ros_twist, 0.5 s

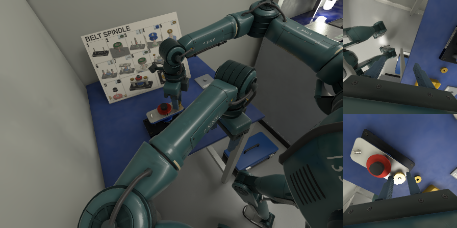R 507 -115 84, 1 1 -100, 23 -97 -1, 34. L 305 -26 118, 0 0 -100, 84 -55 0, 74. Base. Camera 259 245 545, 40 -50 -77, -85 -51 -11

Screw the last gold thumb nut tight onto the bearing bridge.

right_twist: {linear: {x: -0.002, y: -0.005, z: 0.025}, angular: {x: 0.00, y: 0.00, z: 0.09}}
right_gripper: {position: 0.034}
left_twist: {linear: {x: 0.000, y: 0.000, z: 0.000}, angular: {x: 0.00, y: 0.00, z: 0.00}}
left_gripper: {position: 0.074}
cmd_vel: {linear: {x: 0.000, y: 0.000}, angular: {z: 0.000}}
